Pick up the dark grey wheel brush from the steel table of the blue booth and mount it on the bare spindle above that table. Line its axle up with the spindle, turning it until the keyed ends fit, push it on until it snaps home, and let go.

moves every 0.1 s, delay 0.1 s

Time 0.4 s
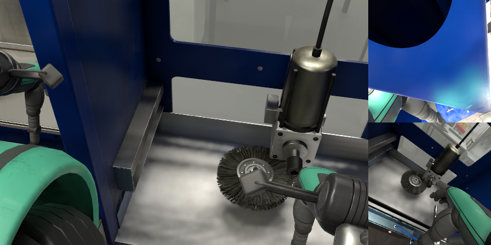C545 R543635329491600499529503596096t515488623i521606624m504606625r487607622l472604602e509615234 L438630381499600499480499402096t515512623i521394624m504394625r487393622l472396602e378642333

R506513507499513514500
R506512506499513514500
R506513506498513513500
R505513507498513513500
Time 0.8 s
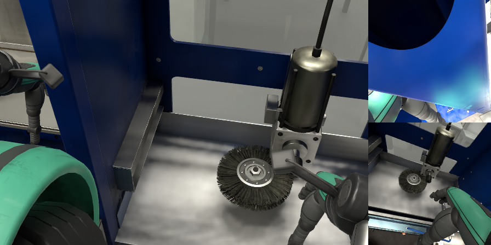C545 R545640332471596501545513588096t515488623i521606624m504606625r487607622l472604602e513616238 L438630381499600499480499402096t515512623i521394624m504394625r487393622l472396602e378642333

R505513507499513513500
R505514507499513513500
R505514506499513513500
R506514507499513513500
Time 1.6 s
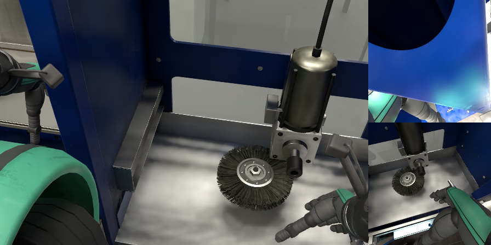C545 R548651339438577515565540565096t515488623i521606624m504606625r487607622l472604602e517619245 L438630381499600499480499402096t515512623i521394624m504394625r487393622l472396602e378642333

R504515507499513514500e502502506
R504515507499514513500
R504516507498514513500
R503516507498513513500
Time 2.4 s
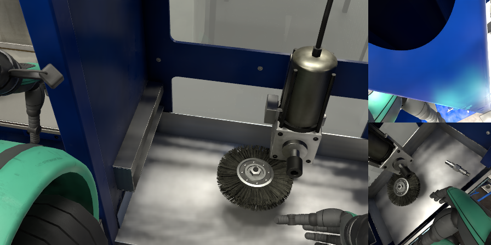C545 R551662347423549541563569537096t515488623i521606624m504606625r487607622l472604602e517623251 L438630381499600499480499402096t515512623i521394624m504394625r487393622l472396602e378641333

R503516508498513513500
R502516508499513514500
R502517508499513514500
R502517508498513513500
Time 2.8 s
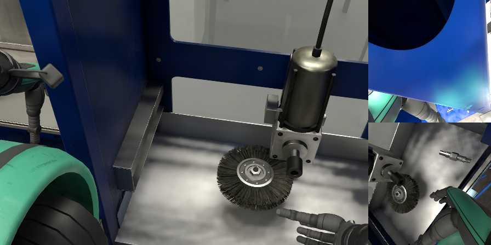C545 R552668351424533555553581524096t515488623i521606624m504606625r487607622l472604602e516627256 L438630381499600499480499402096t515512623i521394624m504394625r487393622l472396602e378641333

R502517509498513513500
R501517509499513513500
R501516509499514513500
R501517509498514513500
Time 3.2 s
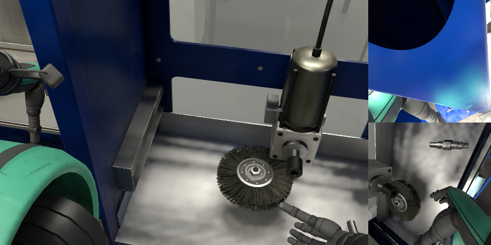C545 R553675355430520569539591513096t515488623i521606624m504606625r487607622l472604602e514630260 L438630381499600499480499402096t515512623i521394624m504394625r487393622l472396602e378641333

R501517510498513513500
R501517510498513513500
R501517510498513513500
R500517510499513514500
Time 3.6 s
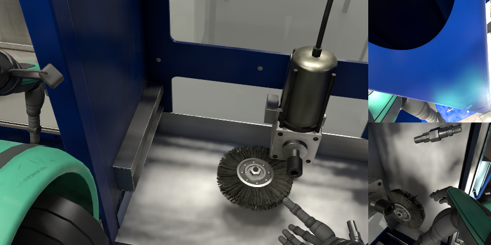C545 R554681360443509581522598504096t515488623i521606624m504606625r487607622l472604602e512634265 L438630381499600499480499402096t515512623i521394624m504394625r487393622l472396602e378641333

R500517511499513514500
R500517511498513513500
R500513508498510509500
R500506503499505504500
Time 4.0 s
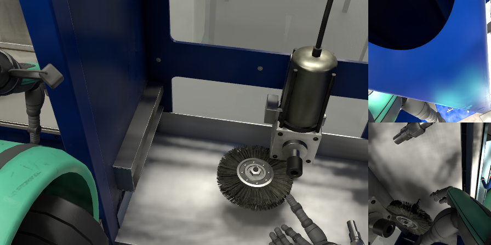C545 R554688365458501591502600500096t515488623i521606624m504606625r487607622l472604602e509637270 L438630381499600499480499402096t515512623i521394624m504394625r487393622l472396602e378641333

R500501500500501501500
hold
R500501500
R496503507t500505501i500495501m500495500r500495500l500497502
R489505517
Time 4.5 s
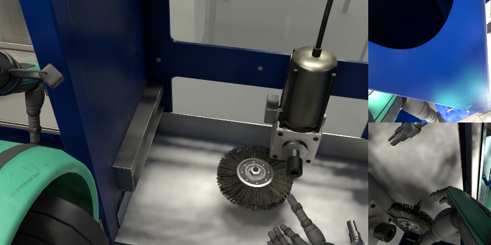C545 R554689365460500592500600500096t515488623i521606624m504606625r487607622l472604602e509638271 L438630381499600499480499402096t515512623i521394624m504394625r487393622l472396602e378641333

R485505525t500504501i500494501m500495500r500495500l500497502
R486503528t500506500i500495500m500495500r500495500l500496502
R487502527t500506500i500495500m500495500r500495500
R487502527t500505500i500496500m500495500r500495500l500497501
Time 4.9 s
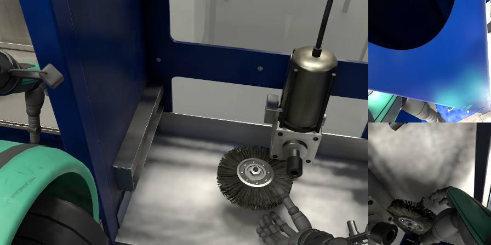C545 R549690374460500592500600500089t515494624i521598626m504600625r488600622l472600605e507639276 L438630381499600499480499402096t515512623i521394624m504394625r487393622l472396602e378641333

R490501521t500505500i500496500m500495500r500495500
R495501511t500505500i500495500m500495500r500495500
R498501504t500505500i500496500m500495500r500495500l501496502
R499501502t500505500i500496500m500495500r500495500l501491503
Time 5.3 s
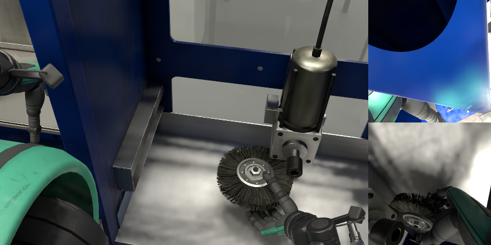C545 R545691383460500592500600500076t515502624i521592626m504593625r488593622l472597606e506640281 L438630382499600499480499402096t515512623i521394624m504394625r487393622l472396602e378641333

R499502502t500505500i500496500m500495500r500495500l500487503
R499502503t500505500i500496500m500495500r500495500
R498502503t500505500i500496500m500495500r500495500l500494500
R498502503t500504500i500495500m500495500r500495500l500495500
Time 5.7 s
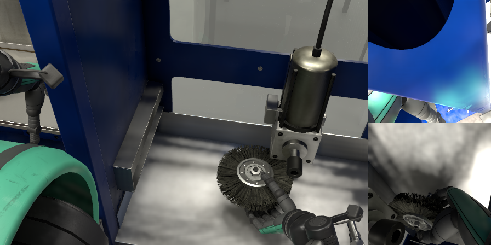C545 R545691384460500592500600500064t515508624i521587625m504587625r488587622l472584609e506640282 L438630381499600499480499402096t515512623i521394624m504394625r487393622l472396602e378641333

R499503503t500504500i500495500m500495500r500495500l500495500
R499503503t500504500i500495500m500495500r500495500l500494500
R499503503t500504500i500495500m500495500r500495500l500495500
R499503501t500504500i500495500m500495500r500495500l500495500
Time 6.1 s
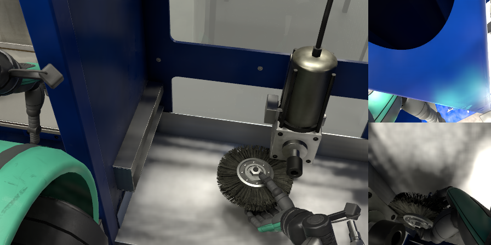C545 R544692386460500592500600500052t515513624i521580625m504580625r488580622l472577609e506640283 L438630381499600499480499402096t515512623i521394624m504394625r487393622l472396602e378641333

Rt500504500i500495500m500495500r500495500l500495500
Rt500504500i500495500m500495500r500495500l500495500
Rt500504500i500495500m500495500r500495500l500495500
Rt500504500i500495500m500495500r500495500l500495500
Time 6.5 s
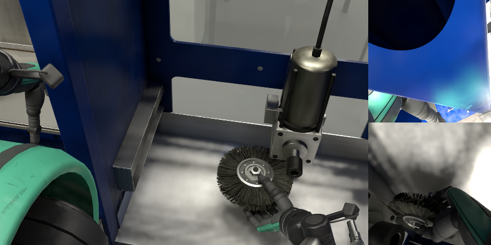C545 R544692386460500592500600500041t515518624i521574626m504574625r488574622l472571609e506640283 L438630381499600499480499402096t515512623i521394624m504394625r487393622l472396602e378641333

Rt500505500i500494500m500495500r500495500l500495500
Rt500499500i500494500m500495500r500495500l500495500
R500502500t500499500i500494500m500495500r500495500l501495500
Ri500494500m500495500r500495500l501495500
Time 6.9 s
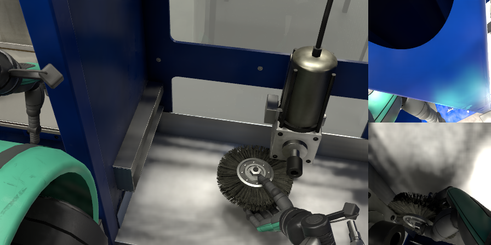C545 R544692386460500592500600500032t515520625i521567626m504567625r488567622l472564609e506640283 L438630381499600499480499402096t515512623i521394624m504394625r487393622l472396602e378641333

Ri500494500m500495500r500495500l500495500
Ri500499500m500495500r500495500l500495500
Ri500500499m500495500r500495500l500495500
Rt501513498i500492498m500498499l500499500
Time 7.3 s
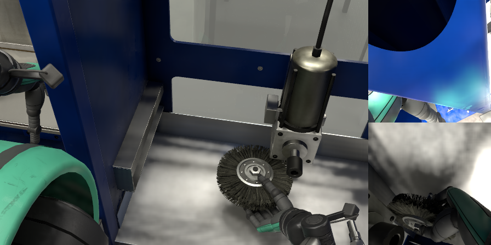C545 R544693386460500592500600499030t515517625i521563626m504562626r488561622l472558609e506640283 L438630381499600499480499402096t515512623i521394624m504394625r487393622l472396602e378641333

Rt502531492i499482495m500494497r500496499
Rt504545482i499476490m500490494r500494497
Rt505548480i499474489m500488494r501492497l501499500
Rt504547479i498474488m501485493l501497499
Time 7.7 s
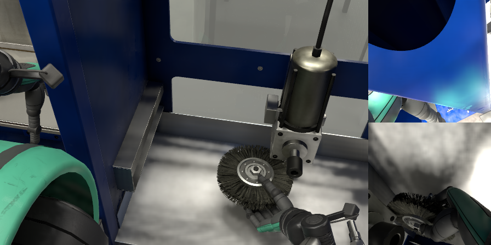C545 R544693386460501592500600499025t516521624i521560626m504561626r487560622l472557609e506640283 L438630381499600499480499402096t515512623i521394624m504394625r487393622l472396602e378641333

hold
hold
R499500499t503547479l500498500
R499500497
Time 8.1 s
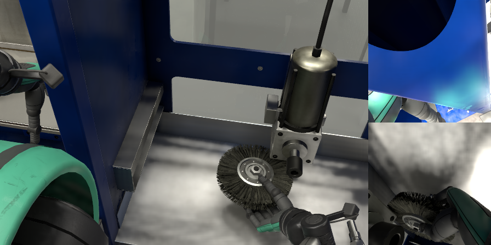C545 R544693386460501592500600499025t517521624i523560626m504561626r488559622l473556609e506640283 L438630381499600499480499402096t515512623i521394624m504394625r487393622l472396602e378641333

R498500492
R496499486
R495499479
R493498475
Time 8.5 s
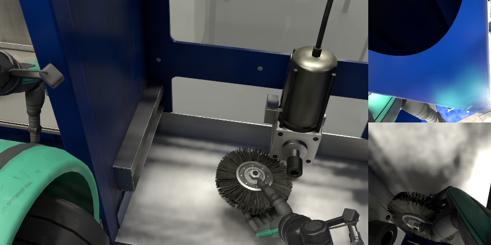C545 R543692382460501592500600499025t517521624i523561626m504561626r488559622l473556609e505641280 L438630382499600499480499402096t515512623i521394624m504394625r487393622l472396602e378641333

R492495471e494500468
R491491469
R494491476t501547479
R497493489
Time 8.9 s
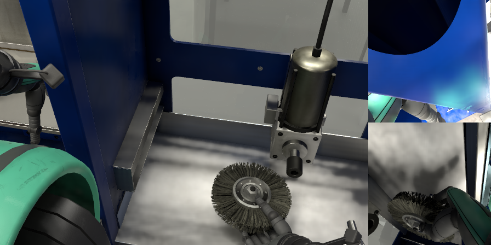C545 R539690369460501592500600499025t517521624i523561626m504561626r488559622l473556609e502641267 L438630381499600499480499402096t515512623i521394624m504394625r487393622l472396602e378642333

hold
hold
hold
hold
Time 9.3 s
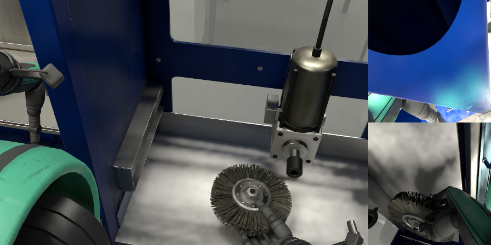C545 R539689368460501592500600499025t517521624i523561626m504561626r488559622l473556609e501640264 L438630382499600499480499402096t515512623i521394624m504394625r487393622l472396602e378642333

Rt500547479i497473487m500484492r501492497l501498499
R499501499
hold
hold
hold
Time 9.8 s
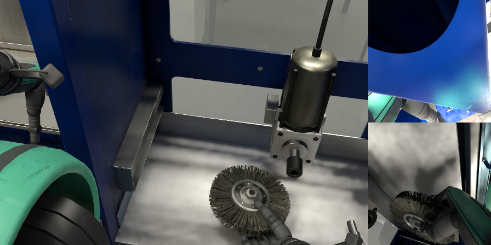C545 R539689368460501592500600499024t517522624i519561626m502561626r488558622l473555609e501640264 L438630382499600499480499402096t515512623i521394624m504394625r487393622l472396602e378642333

R499494490502497497500
R498489480504494493500
R499489480505491490500t500546480m503484492l499500500
R501491487506488488500
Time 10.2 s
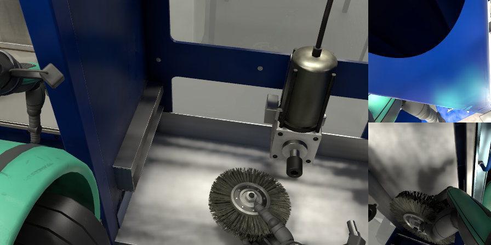C545 R539687363456501590505600501024t517522624i519562626m502561626r488558622l473554609e500639260 L438630382499600499480499402096t515512623i521394624m504394625r487393622l472396602e378642333

R504492491506487486500
R504493491506488486500
R505492492506488487500t499546480l500499500
R505491492506488487500
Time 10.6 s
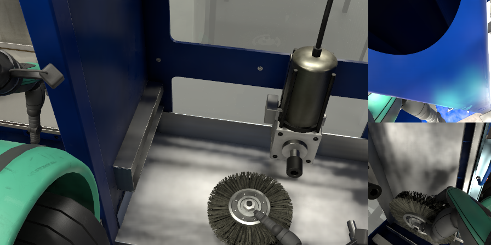C545 R539684358441505581524596511025t516522624i519561626m503561626r488559622l472555609e502637257 L438630382499600499480499402096t515512623i521394624m504394625r487393622l472396602e378642333

R506490493506488487500
R506491494506488487500
R507491495506488487500
R507491495505488487500
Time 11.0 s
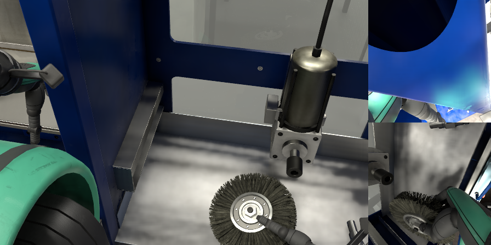C545 R541680355429512569539589525025t516522624i519561626m503561626r488559622l472555609e505636256 L438630381499600499480499402096t515512623i521394624m504394625r487393622l472396602e378642333

R507490495505488487500
R507491495506488487500
R508491496506488487500
R508491497506488488500t498546480
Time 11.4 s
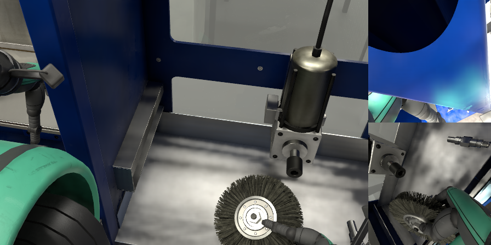C545 R544677352421523556550577540025t516522624i519561626m503561626r488559622l472555609e509633257 L438630381499600499480499402096t515512623i521394624m504394625r487393622l472396602e378642333

R508490498506488487500
R508491498506488487500
R508491499505488487500
R508491499505488487500
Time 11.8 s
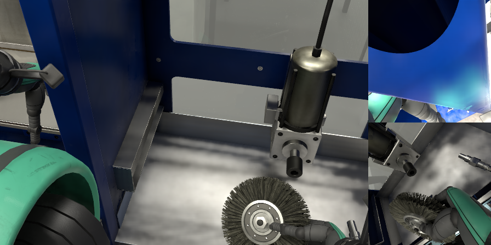C545 R547673351417535544555562555025t514521624i519561626m503561626r488559622l472555609e512631258 L438630382499600499480499402096t515512623i521394624m504394625r487393622l472396602e378642333

R507491500506488487500
R507491500506488487500
R507492500505488487500
R507492501505489487500
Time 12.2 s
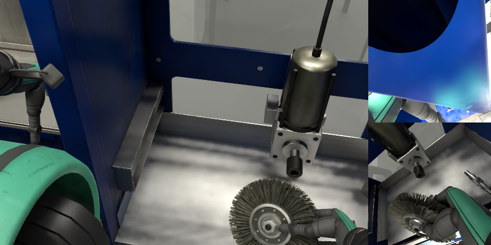C545 R551670350419549532555546570025t514521624i519561626m503561626r488559622l472556609e516629260 L438630382499600499480499402096t515512623i521394624m504394625r487393622l472396602e378642333

R507493502506489488500
R506493502506488488500
R506493502505488487500
R505493503505488487500
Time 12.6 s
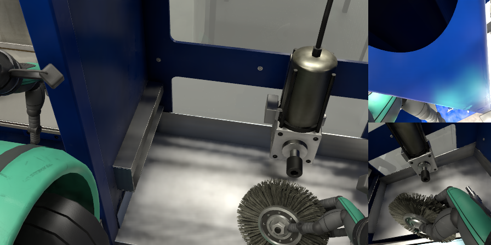C545 R554668351425562522549530582025t514521624i519561626m503561626r488559622l472556609e518628261 L438630381499600499480499402096t515512623i521394624m504394625r487393622l472396602e378642333

R504494503505488487500
R504495504505488487500
R503495505506488487500
R503495505506488487500
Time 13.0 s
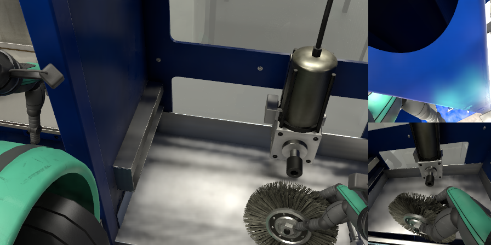C545 R556666352435575514537515592025t514521624i519561626m503561626r488559622l472556609e521626263 L438630381499600499480499402096t515512623i521394624m504394625r487393622l472396602e378642333

R502496505505488487500
R502496506505489488500
R501497504503493493500
R500499502501498498500
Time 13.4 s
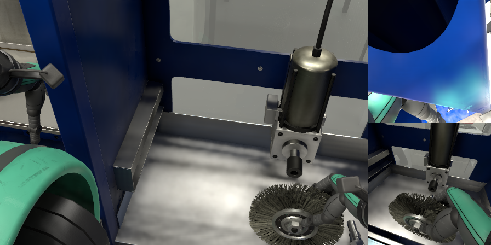C545 R558665354449585510522501598025t514521624i519561626m503561626r488559622l472556609e522625265 L438630381499600499480499402096t515512623i521394624m504394625r487393622l472396602e378642333

hold
hold
R500498504502499500500i501473488r500491496l499498500
R500498509503499499500
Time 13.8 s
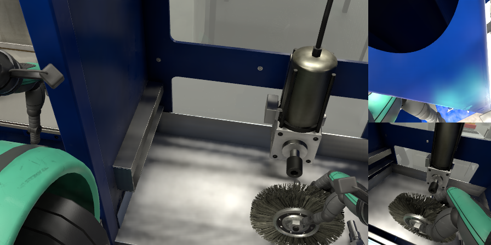C545 R558665355451586510520500598025t514521624i519561626m503561626r488559622l472556609e522625265 L438630381499600499480499402096t515512623i521394624m504394625r487393622l472396602e378642333

R501499510503499499500
R501501507503498500500l501500500
R500501504502499500500
R500500502
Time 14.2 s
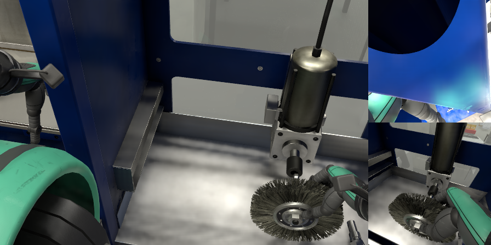C545 R558665359451586513517495598025t514521624i519560626m504561626r487559622l471556610e522626268 L438630382499600499480499402096t515512623i521394624m504394625r487393622l472396602e378642333

Rt501547480i500474488r502492497l500498499
R500499500
hold
Ri497477490l500497499
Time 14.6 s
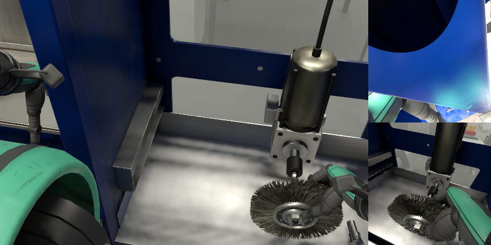C545 R558665359452586513517495598025t513520625i522559626m504560626r488560622l471557610e522626269 L438630381499600499480499402096t515512623i521394624m504394625r487393622l472396602e378642333

hold
R500499500499501500500
R500500501498502501500t503549479i494480490l500497499
R500500502498502501500
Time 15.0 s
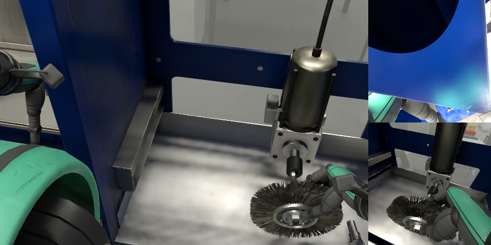C545 R558665359452587513518495598025t512519625i526558626m504560625r488560622l471557610e522626268 L438630382499600499480499402096t515512623i521394624m504394625r487393622l472396602e378642333

R500499502498502500500t504549479i497478490l501497499
Rt506548479i503474488
Ri500475488
Rt506549479i495479490m501486493r500493497
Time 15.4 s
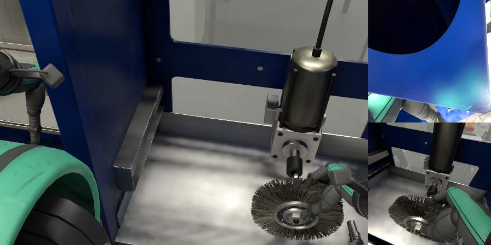C545 R559666360452587512521498598025t511519625i525558626m504560625r488559622l472556609e523626269 L438630382499600499480499402096t515512623i521394624m504394625r487393622l472396602e378642333

hold
Rt507549479i499477489
R499499500i502475489
R499498500
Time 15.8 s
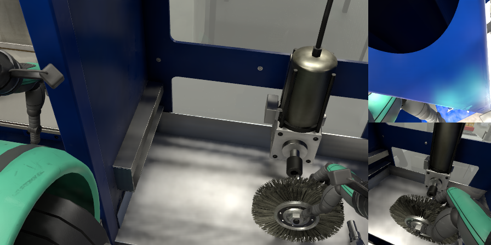C545 R559666360452587512521498598025t511520624i519559626m505560625r487558621l471555609e523626269 L438630382499600499480499402096t515512623i521394624m504394625r487393622l472396602e378642333

R499498501
Rt508549479
hold
hold
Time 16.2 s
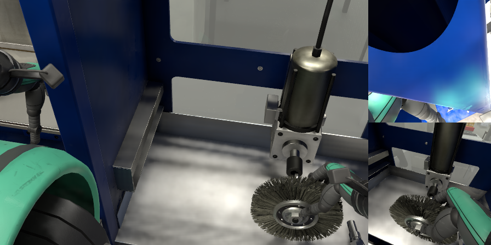C545 R558665361452587512521498598025t512520625i519559626m506560626r487558621l471555609e523626269 L438630382499600499480499402096t515512623i521394624m504394625r487393622l472396602e378642333

R496497500499500495500t508546482i500477490m499486493r501494498l500499500
R492495500498500489500t507543484i501478491m499487494r501495498
R490494501498500486500t507542485i497480492
R490494501498500487500t504542485i491485494m500490495
